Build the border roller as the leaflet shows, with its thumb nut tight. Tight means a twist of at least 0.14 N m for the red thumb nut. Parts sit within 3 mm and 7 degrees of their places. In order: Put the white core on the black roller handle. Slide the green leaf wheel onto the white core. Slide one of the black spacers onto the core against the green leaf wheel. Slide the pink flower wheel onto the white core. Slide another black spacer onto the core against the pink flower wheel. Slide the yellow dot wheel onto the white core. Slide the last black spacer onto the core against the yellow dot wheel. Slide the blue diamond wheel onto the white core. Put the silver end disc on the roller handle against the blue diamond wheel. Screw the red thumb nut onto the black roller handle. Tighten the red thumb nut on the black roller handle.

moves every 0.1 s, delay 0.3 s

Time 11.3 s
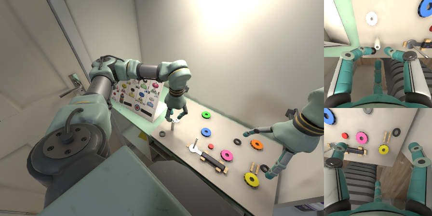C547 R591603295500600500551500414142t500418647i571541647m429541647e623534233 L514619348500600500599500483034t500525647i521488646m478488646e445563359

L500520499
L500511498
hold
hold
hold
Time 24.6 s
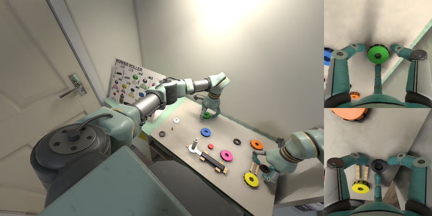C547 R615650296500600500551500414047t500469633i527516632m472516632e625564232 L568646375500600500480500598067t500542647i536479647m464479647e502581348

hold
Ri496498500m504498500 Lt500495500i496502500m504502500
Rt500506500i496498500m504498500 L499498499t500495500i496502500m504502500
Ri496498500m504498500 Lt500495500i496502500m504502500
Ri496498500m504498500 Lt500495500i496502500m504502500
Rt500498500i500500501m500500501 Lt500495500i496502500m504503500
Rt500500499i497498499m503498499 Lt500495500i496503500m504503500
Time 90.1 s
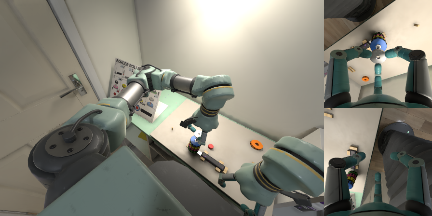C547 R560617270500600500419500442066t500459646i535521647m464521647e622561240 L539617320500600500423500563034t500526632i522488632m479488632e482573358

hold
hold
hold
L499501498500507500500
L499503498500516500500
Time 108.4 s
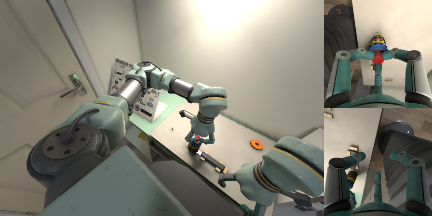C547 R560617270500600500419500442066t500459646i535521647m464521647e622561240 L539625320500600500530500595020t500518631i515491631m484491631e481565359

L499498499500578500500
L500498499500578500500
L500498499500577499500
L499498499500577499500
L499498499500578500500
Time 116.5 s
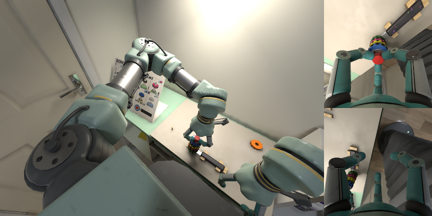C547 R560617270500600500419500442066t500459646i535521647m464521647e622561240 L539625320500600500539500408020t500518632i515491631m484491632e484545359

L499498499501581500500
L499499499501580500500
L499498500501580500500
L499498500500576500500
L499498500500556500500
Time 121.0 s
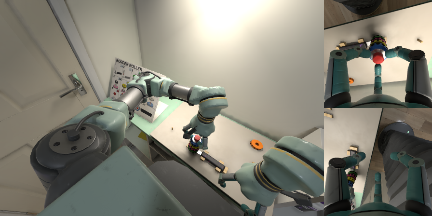C547 R560617270500600500419500442066t500459646i535521647m464521647e622561240 L539625320501600500407501536035t500525633i522488632m478487632e480578357

L500499499500503501500
L500498499500505501500i496502500m504502500
L499498499500511500500t500497500i495503500m505503500
L499499499500530500500t500497500i495503500m505503500
L499500499500552500500t500502500i495503500m500501500
L499500499500569500500t500499498i497502497m503502497
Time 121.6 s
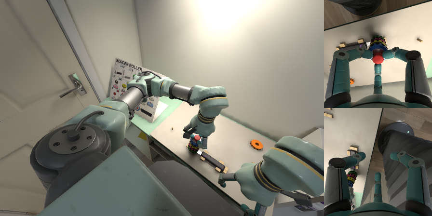C547 R560617270500600500419500442066t500459646i535521647m464521647e622561240 L539625320500600500408500539025t500520633i518490633m482489633e481578357

L500500499500577500500t500495496i493505494m509504494
L500500500500579499500t500490494i488507490m514507490
L500499500500580499500i488508491
L499498499500580499500m513506492
L499498499500580500500
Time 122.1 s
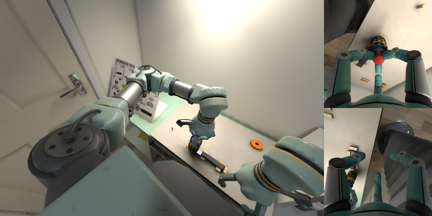C547 R560617270500600500419500442066t500459646i535521647m464521647e622561240 L539625320500600500463500593020t500519632i515491632m483492632e481571359

L499498498500580500500
L500498498500581500500
L500498499500581500500
L500498499500581500500
L499499499500580500500
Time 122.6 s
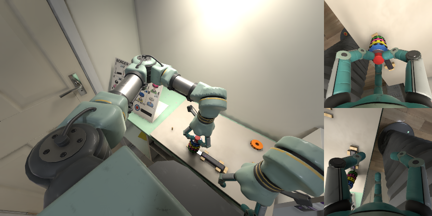C547 R560617270500600500419500442066t500459646i535521647m464521647e622561240 L539625320500600500567500575020t500518632i514491631m484492632e481561360

L499499499500580500500
L499498499500580500500
L499498499500581500500
L499498499500581500500
L499499499500581500500
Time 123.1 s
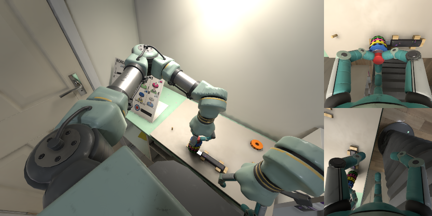C547 R560617270500600500419500442066t500459646i535521647m464521647e622561240 L539625320500600500592500462020t500518632i514491631m484492632e483550359

L499499499500580500500i489507493m513506491
L499499499500580500500
L499499499500580500500
L499499499500581500500
L499499499500581500500
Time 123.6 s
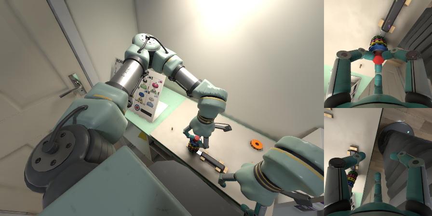C547 R560617270500600500419500442066t500459646i535521647m464521647e622561240 L538625320500600500506500400020t500518632i515491631m484492632e484542358

L499499499500581500500
L499499500501580500500
L499499500501576500500
L499499500501556500500
L499499500500532500500
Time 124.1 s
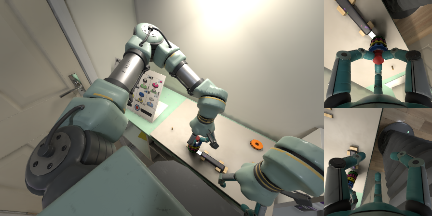C547 R560617270500600500419500442066t500459646i535521647m464521647e622561240 L538625320500600500418500442020t500518632i515491631m484492632e486537357

hold
hold
hold
hold
hold
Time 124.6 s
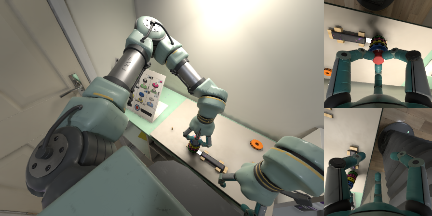C547 R560617270500600500419500442066t500459646i535521647m464521647e622561240 L538625320500600500400500499020t500518632i515491631m484492632e488532355

L499499499501497500500t500496497i494503497m507503496
L499499499501491500500t500500499i499500500m501500500
L499498499500470500500t500502500i501499500m499499500
L499498499500448500500t500503500i502499500m497499500
L499498499500431500500t500504500i503498500m496499500e498512503
L499498499500423500500t500505500i505497500m495498500
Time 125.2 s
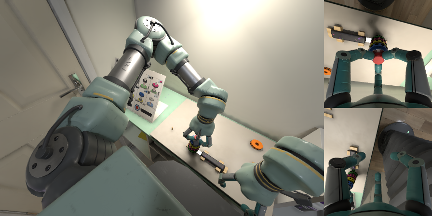C547 R560617270500600500419500442066t500459646i535521647m464521647e622561240 L538625320500600500401500488022t500520632i516491632m483490633e488533356

L500498499500421500500i505497500m496497500
L500498499500420500500t500502501i503498500m498498500
L500498499500419500500
L499498499500419500500
L499499499500419500500
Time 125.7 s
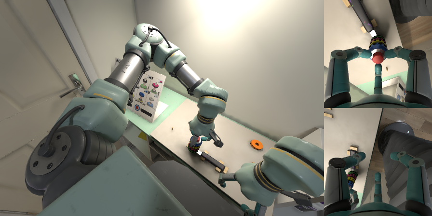C547 R560617270500600500419500442066t500459646i535521647m464521647e622561240 L539625320500600500458500409035t500525632i522487632m478488633e486538357

L499499499500420500500
L499499499500420500500
L500499499501420500500
L500499498500419500500
L500499499500419500500
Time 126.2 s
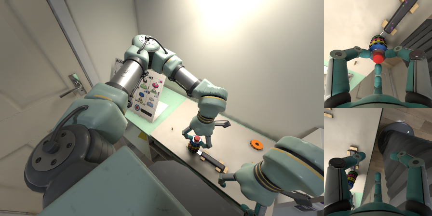C547 R560617270500600500419500442066t500459646i535521647m464521647e622561240 L538625320500600499564500423035t500526633i522487632m478488633e483546359

L499499499500419500500
L499499499500420500500
L499499498500420500500
L500499498500420500500
L500499498500419500500
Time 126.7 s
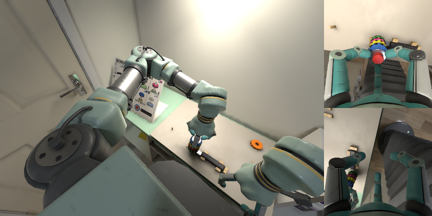C547 R560617270500600500419500442066t500459646i535521647m464521647e622561240 L538625320500600499597500524035t500526633i522487632m478488633e481555360

L500499499500419500500
L499499499500419500500
L499499499500420500500
L499499499500420500500
L499498499500420500500
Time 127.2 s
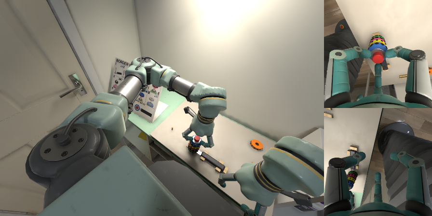C547 R560617270500600500419500442066t500459646i535521647m464521647e622561240 L539625320501600500531500595035t500526633i522487632m478488633e481563360

L500498499500419500500
L500499498499423500500
L500499498499444500500
hold
hold
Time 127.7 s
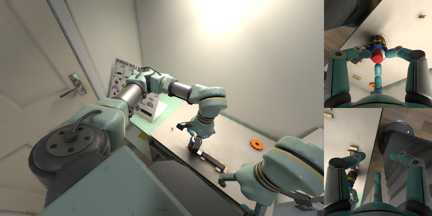C547 R560617270500600500419500442066t500459646i535521647m464521647e622561240 L539625320501600500421500562035t500526633i522487632m478488633e480575358

hold
L499499499500499500500
hold
hold
L500499499501501500500t500493500i496502500m504502500
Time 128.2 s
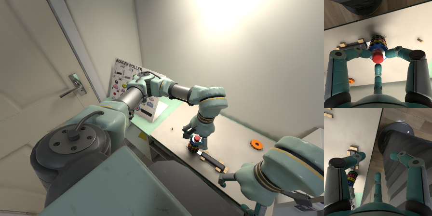C547 R560617270500600500419500442066t500459646i535521647m464521647e622561240 L538625320501600500407501538035t500526633i522487632m478488633e480578357

L500499499501502501500
L500498499501505501500i496502500m504502500
L499498499500510500500t500497500i496502500m504502500
L499499499500530500500t500502500i496502500m504502500
L499500499500551500500i496503500m502501500
L499500499500567500500t500498498i497502498m504502498
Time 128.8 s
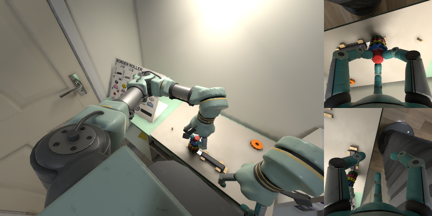C547 R560617270500600500419500442066t500459646i535521647m464521647e622561240 L539625320500600500409500542024t500519633i518489632m482490633e481577357

L499499499500574500500t500491495i490507493m511506492
L499499500500577500500t500486491i485510487m517509486
L500498500500578500500t500486491i484511486m518510485
L500498499500578500500i484511487m517509487
L499498499500578500500t500487492
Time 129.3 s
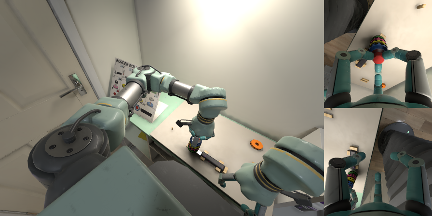C547 R560617270500600500419500442066t500459646i535521647m464521647e622561240 L538625320500600500472500596020t500519632i515490631m485492632e480570359

L499498498500578500500
L499498499500578500500
L499498499500578500500
L499498499500578500500
L499498499500578500500
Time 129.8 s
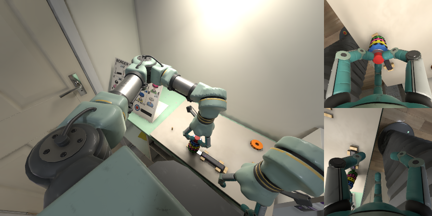C547 R560617270500600500419500442066t500459646i535521647m464521647e622561240 L538625320500600500564500577020t500518632i515490631m485491632e481562360

L499498499500578500500
L499498499500578500500
L499498499500578500500
L500498499500578500500
L500498499500578500500
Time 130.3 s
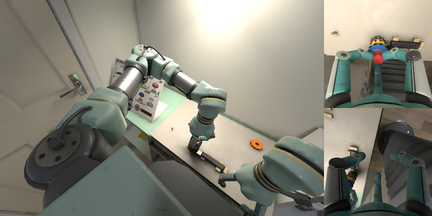C547 R560617270500600500419500442066t500459646i535521647m464521647e622561240 L538626320500600500598500479020t500519632i515490631m485491632e482553360

L500498499500578500500
L499498499500578500500
L499498499500578500500
L499498499501578500500
L499498499501578500500
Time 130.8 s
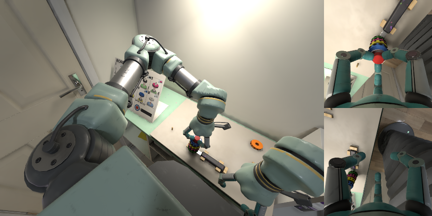C547 R560617270500600500419500442066t500459646i535521647m464521647e622561240 L538626320501600500517500401020t500519632i515490631m485491632e484543358

L499499499501578500500
L499499499501578501500i486513488m519507486e510479493
L499499499500575501500
L499498499500555500500t500487491i488516488m521503486
hold
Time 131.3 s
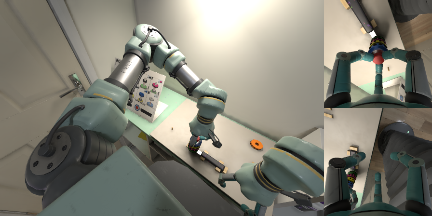C547 R560617270500600500419500442066t500459646i535521647m464521647e622561240 L538626320501600500421501439020t500518632i512487631m482495632e486536357

L499498498500513500500i491521488m523498486
Li492523488m523496487
Li493524488
Li493525488m523495487
Lt500494496i494511494m511501494
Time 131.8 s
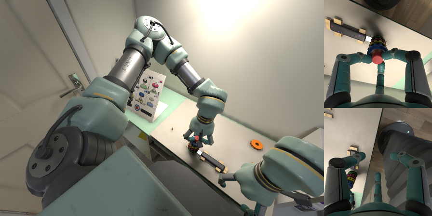C547 R560617270500600500419500442066t500459646i535521647m464521647e622561240 L538626320500600500402500481021t500517632i509483630m482499631e488532355

L500498499t500499500i499500500m499500500
L500496499t500502500i501499500m499499500
L499493499t500503500i503499500m498498500
L499485499500499500500t500504500i505499500m497497500
L498474499500494500500t500508500i509498501m493493500
L494467501500489500500t500512503i517498506m488487505
L488463505500484500500t500514507i517499508m489487507
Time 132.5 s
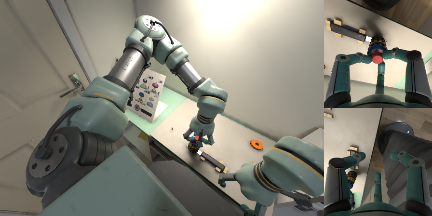C547 R560617270500600500419500442066t500459646i535521647m464521647e622561240 L538624320500600500402500482025t500520632i511481631m480498632e487531355

L481465508500480501500i513500506m493490506
L477467511500478500500i507501503
L474470512500478501500t500503502
L473472513500478500500
L472474513500478500500t500501500m500499500
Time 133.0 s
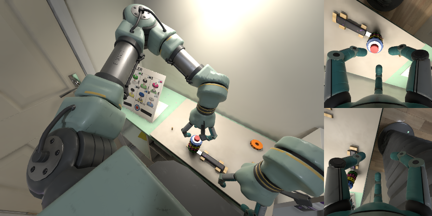C547 R560617270500600500419500442066t500459646i535521647m464521647e622561240 L534612322500600500407500464057t500537639i530480638m468483638e478523355

L471474514501478500500t500499499
L472476513500479501500
L476479511500483501500
L483485508500488501500
L490491504
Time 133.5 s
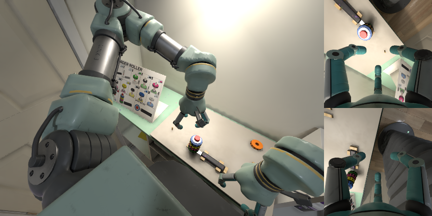C547 R560617270500600500419500442066t500459646i535521647m464521647e622561240 L524601328501600500422501437059t500538639i532481639m468481639e461519355

hold
hold
hold
hold
hold
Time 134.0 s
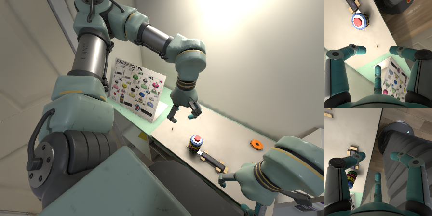C547 R560617270500600500419500442066t500459646i535521647m464521647e622561240 L518597331500600500431500428059t500537639i532481639m468481639e455519354

hold
hold
hold
hold
hold
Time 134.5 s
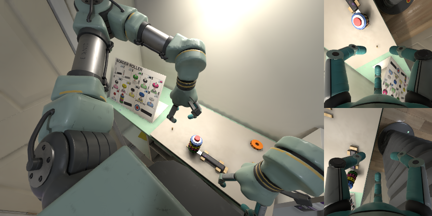C547 R560617270500600500419500442066t500459646i535521647m464521647e622561240 L518597331500600500431500428059t500537639i532481639m468481639e455519354

hold
hold
hold
hold
hold
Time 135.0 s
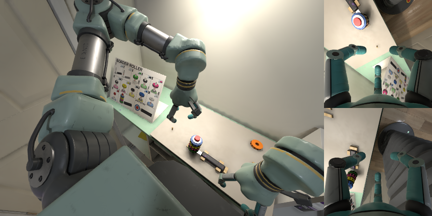C547 R560617270500600500419500442066t500459646i535521647m464521647e622561240 L518597331500600500431500428059t500537639i532481639m468481639e455519354

done
